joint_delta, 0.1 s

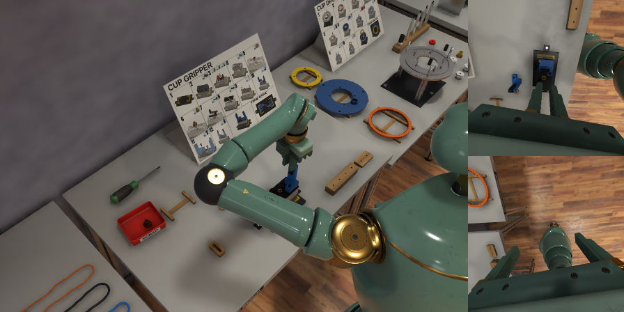R joints 143 84 -113 131 -119 129 -128, 330 -360 233, 0 0 -100, -77 -64 0, 110. L joints 118 58 -96 122 -113 114 -41, 404 243 210, 0 0 -100, -92 -38 0, 15. Torso joints 305. Base. Camera -325 598 1184, 62 -17 -76, -26 -97 0

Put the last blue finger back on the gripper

L524521479432489525418500 B500500500
